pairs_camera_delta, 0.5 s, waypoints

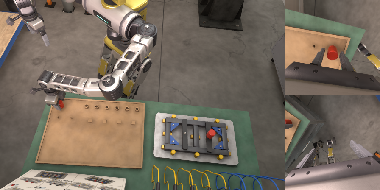R -506 -285 1082, -6 52 85, -75 -59 31, 110. L -414 42 1105, -6 51 86, 9 -85 52, 48. Base. Camera 1032, 6 -52 -85

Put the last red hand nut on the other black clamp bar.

L: position x=+1 y=-8 z=-13 grip=-27 | base forward=+0 left=+0 turn_left=+0.0
